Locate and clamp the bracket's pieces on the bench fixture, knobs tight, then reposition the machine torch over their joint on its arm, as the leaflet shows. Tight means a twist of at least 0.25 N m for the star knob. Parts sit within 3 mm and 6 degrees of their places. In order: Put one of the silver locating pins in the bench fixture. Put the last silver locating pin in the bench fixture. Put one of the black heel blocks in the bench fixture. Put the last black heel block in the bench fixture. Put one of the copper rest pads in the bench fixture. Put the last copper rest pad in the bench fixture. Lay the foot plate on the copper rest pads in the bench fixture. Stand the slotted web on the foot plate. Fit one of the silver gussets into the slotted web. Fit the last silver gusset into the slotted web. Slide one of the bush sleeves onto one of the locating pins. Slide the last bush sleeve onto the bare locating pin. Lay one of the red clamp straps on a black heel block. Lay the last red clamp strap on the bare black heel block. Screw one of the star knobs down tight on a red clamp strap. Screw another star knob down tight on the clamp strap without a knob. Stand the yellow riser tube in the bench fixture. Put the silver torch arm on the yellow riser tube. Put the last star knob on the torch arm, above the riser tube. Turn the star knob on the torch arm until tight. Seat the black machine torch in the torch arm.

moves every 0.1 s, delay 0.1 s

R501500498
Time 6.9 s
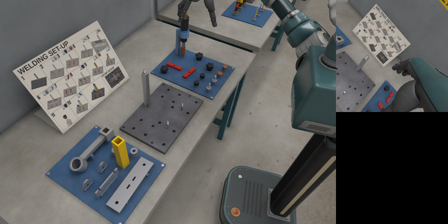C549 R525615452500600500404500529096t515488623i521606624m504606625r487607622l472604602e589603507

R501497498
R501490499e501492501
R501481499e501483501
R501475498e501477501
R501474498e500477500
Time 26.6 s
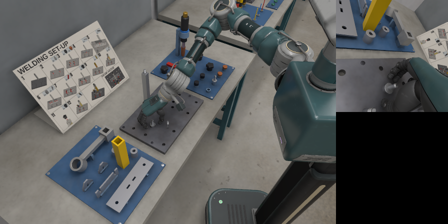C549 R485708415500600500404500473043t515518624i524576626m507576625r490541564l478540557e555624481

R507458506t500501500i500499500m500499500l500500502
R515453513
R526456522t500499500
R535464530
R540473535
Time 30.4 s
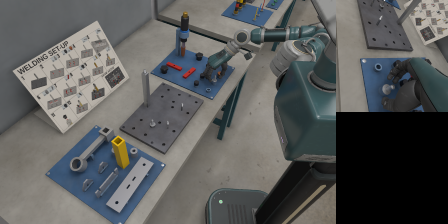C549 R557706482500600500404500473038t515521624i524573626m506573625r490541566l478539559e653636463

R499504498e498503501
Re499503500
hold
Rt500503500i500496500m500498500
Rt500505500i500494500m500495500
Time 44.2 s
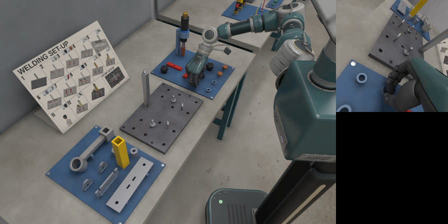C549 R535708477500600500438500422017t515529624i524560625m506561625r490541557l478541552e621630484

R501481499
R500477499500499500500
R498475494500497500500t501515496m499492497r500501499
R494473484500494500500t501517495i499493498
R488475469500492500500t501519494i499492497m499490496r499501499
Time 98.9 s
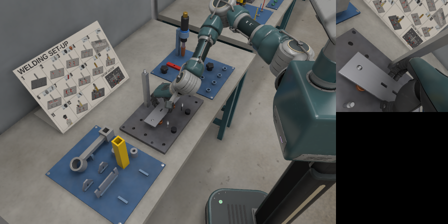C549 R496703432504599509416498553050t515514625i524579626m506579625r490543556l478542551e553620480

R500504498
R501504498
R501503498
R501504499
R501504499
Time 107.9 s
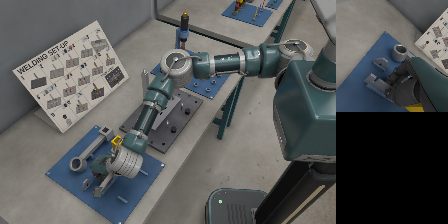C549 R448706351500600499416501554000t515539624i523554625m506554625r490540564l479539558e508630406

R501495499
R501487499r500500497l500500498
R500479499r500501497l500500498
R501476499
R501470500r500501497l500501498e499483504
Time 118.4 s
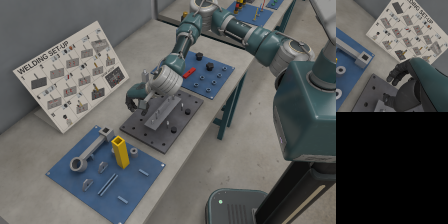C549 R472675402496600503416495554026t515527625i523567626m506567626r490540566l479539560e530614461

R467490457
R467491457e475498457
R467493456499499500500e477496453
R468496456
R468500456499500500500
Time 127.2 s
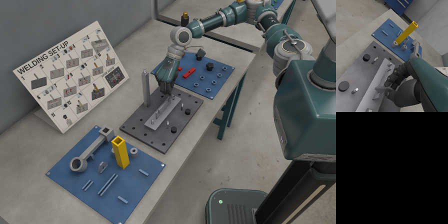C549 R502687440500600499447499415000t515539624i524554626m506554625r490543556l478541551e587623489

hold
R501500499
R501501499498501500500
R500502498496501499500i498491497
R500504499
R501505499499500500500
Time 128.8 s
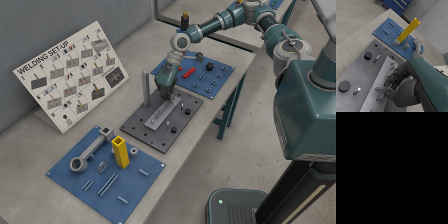C549 R501694440500600495446496416000t515538624i524553626m506554625r490543556l478541551e586624489

R501503499
R500502499
hold
hold
Rt503514495i497491496m500493497
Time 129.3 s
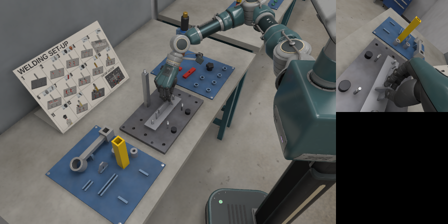C549 R501695440500600495446496416000t515538624i524553626m506554625r490543556l478541551e585624489

hold
Rt502510497i498493497m500495498
Rt500504499i500498499m500498499
Rt500499500i501500500m499501500
Rt500499500i501501500m499502500
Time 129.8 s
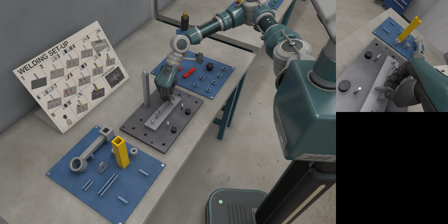C549 R501695440500600495446496416001t515537624i524554626m506554626r490543556l478541551e585624489

Rt500499500i500502500m499502500
Rt500498500i500503500m500502500
Rt500495500i500507500m500506500r500499501l500499501
Rt500491500i500511500m501509500r500500503l501498503
Rt500494500r500499504l500498505
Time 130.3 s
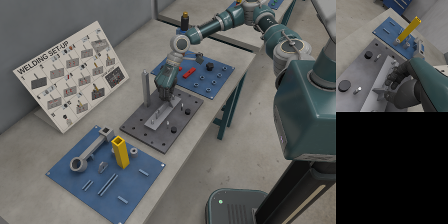C549 R501695440500600495446496416011t514533624i524559626m506559626r490542557l478541551e585624489

Ri500505500r500498507
Rl500500502
Rt501499500r500499504l501500502
R501498499r500500502
R501490499500501500500r500500502l500500502
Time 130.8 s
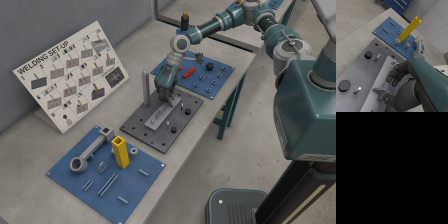C549 R501695440500600495446496416022t515528624i524566626m506565626r490540564l479539557e585624489

R501479498500503500500l500500502
R496466492501508499500
R490458486502514499500l500500502
R481456477502517499500
R476459469502519499500
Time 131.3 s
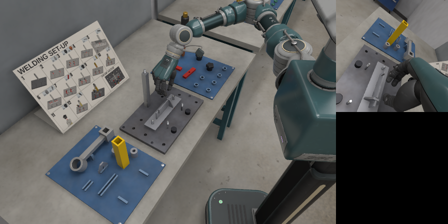C549 R498680436500600497435498424023t515528624i524566626m506565626r490540566l478539559e586623489

R473463464502519498500
R472466462502519499500
R471470460502519499500
R469474457503520499500
R467480456503520500500
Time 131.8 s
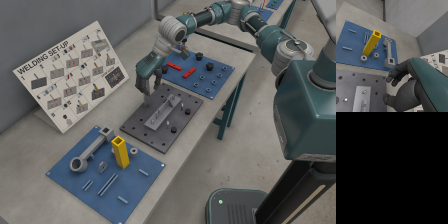C549 R483663418503600500413502450023t515528624i524566626m506565626r490540566l478539560e567622485

R465486455503519500500
R464491455502519500500
R464494454503519500500
R464500454503519500500e452467453
R464507455503519501500e456467448
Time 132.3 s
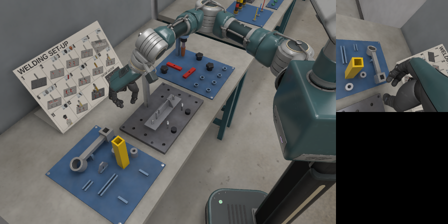C549 R464657395505600504402505483023t515528624i524566626m506565626r490540566l478539560e536620468

R464513458503520501500
R467522459503519501500
R471531464503519501500
R476538470503519501500
R481546477503519501500
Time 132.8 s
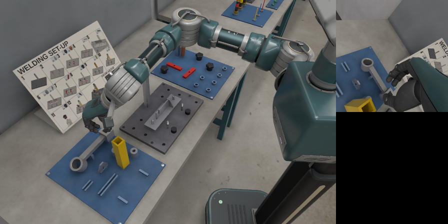C549 R446668374506600508402505518023t515528624i524566626m506565626r490540566l478539560e515614439

R486552482503519501500e486526454
R491556487503518501500e491529459
R494554491503517502500e495529463
R499543495503514502500
R502529498502510501500
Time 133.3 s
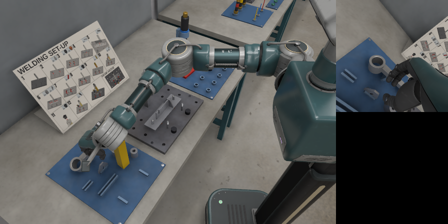C549 R440694367507599511412501548023t515528624i524566626m506565626r490540566l478539560e509627417

R503515500
hold
hold
hold
R501506499
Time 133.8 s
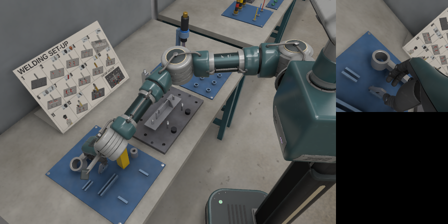C549 R440700367508599511416500554023t515528624i524566626m506565626r490540566l478539560e509632412

R502512498
R502514498501500500500
R502511498
R502507498
hold
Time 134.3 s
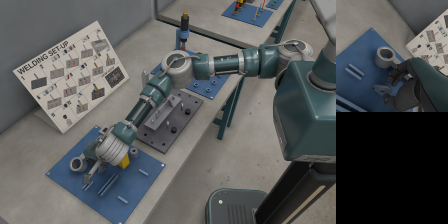C549 R441705367508599512416500554023t515528624i524566626m506565626r490540566l478539560e509635411

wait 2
Rt500505500i500494500m500494500
hold
Rt500505500i500494500m500494500
Rt500505500i499493500m500493499
Rt500504500i500494500m500494499
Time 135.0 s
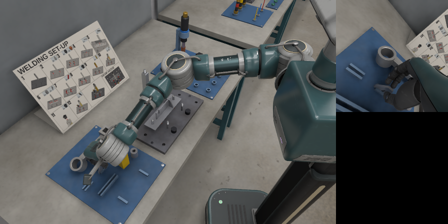C549 R441706367508599512416500554013t515532624i524560626m506560626r490540566l478539560e509635411

Rt500505500i500493500m500494500
Rt500505500i500494499m500495500
Rt500501499i499498499m500499499
Rt500507497i499497498m499498498r500500499l501500499
Rt501513495i498495498m499496497r500500497l501500497
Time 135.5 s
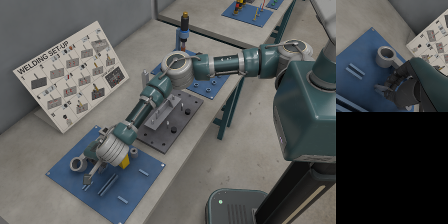C549 R441705367508599512416500554003t515536625i524553626m507553626r490540566l478539560e509635411

Rt501515495i498493498m499494497
Rr500500497l501500497
Ri499492497m500493497r500500497l501500497
hold
Rr500500497l500500498
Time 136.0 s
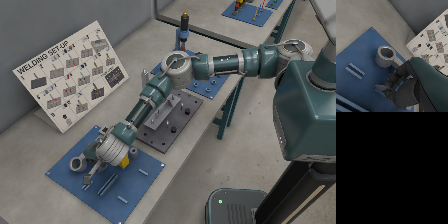C549 R441706367508599512416500554000t515538624i524553626m506553625r490540562l479539556e509635411

Ri498493497r500500497l500500498
hold
R502496499r500501498l500501498
R502489498
R502481498
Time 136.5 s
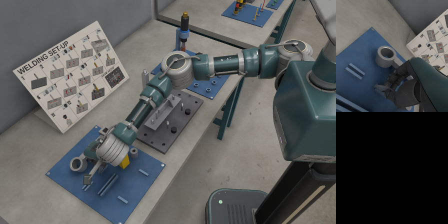C549 R441705367508599512416500554000t515538624i524553626m507553625r491540558l479540553e509635411

R503478499500499500500r499501499l500501499
R503472502499494500500e499483514
R503463507499486500500e501474527
R505456516498480500500m499493496r500501499l500501499
R509454526498476500500
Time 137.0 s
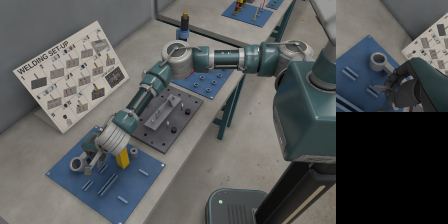C549 R441692367506599512411500545000t515538624i524553625m507553625r490541557l478541551e509627418

R513459536498474500500
R517467543498473500500
R522477546498473500500e535490566
R527486547499473501500e541492562
R532493545500473501500
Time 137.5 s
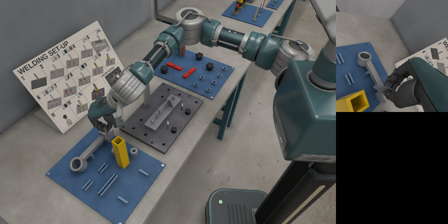C549 R448674387500599510400500501000t515538624i524553625m506553625r490542556l478542551e521617450

R535498543500473500500
R538502540500473500500
R543508538500473500500
R546512536501473500500
R547513534501473500500
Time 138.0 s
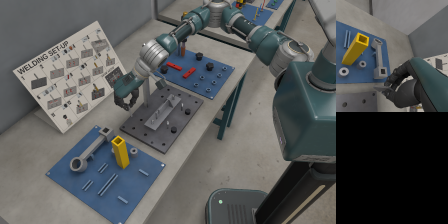C549 R467673409494599509411499454000t515538624i524553625m506553625r490542556l478542551e547618476

R546516530501474500500
R544520524501475500500e547505517
R536522516501479500500e534503511
R523520508501486500500
R510516502501492500500
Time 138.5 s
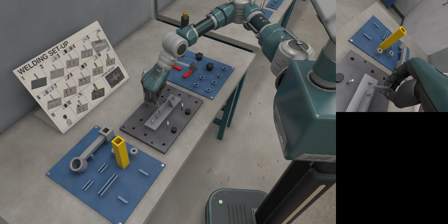C549 R489682423488599507440499420000t515538624i524553625m506553625r490542556l478542551e573621487

R503510499
R501506498
R501503498
R501501499
hold
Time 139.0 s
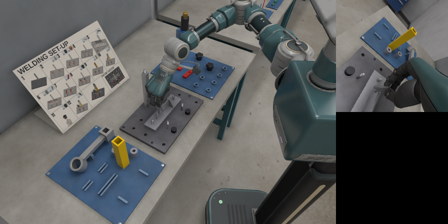C549 R491687424488599507446499416000t515538624i524553625m506553625r490542556l478542551e574622487

hold
hold
R501501499499500500500
R501502498498500501500
R500504499
R500505499
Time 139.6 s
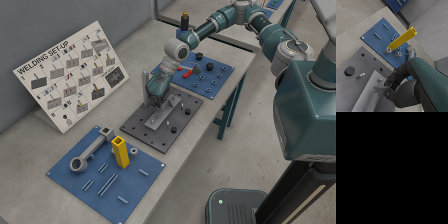C549 R491688424487599505446497416000t515538624i524553625m506553625r490542556l478542551e574622487

R500505498
R501505498
R501506498
R501506499
R501505498
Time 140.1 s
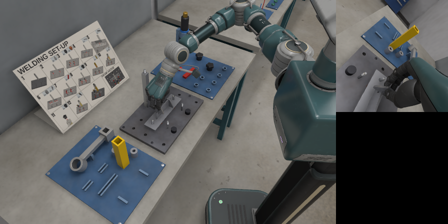C549 R491691424487599505446497416000t515538624i524553625m506553625r490542556l478542551e573623487

R501505498
R501505498
R501504499
R501504499
R501505499
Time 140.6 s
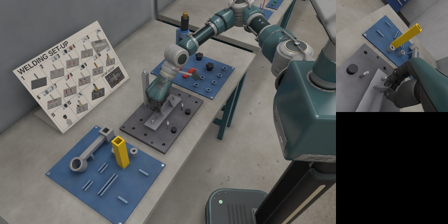C549 R491694423487599505446497416000t515538624i524553625m506553625r490542556l478542551e573624487

R501504498
hold
R501500499
hold
hold
hold
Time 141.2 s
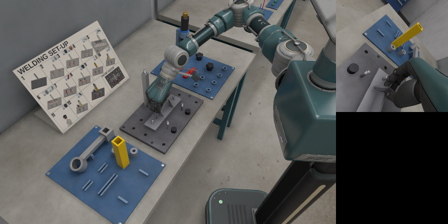C549 R491695423487599505446497416000t515538624i524553625m506553625r490542556l478542551e572624487

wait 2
R501500498t501508498i499496499m500496498
Rt500501500i500499500m500499500
Rt500499500i500501500m500501500
Rt500498500i500501500m500501500
Ri500502499m500502499
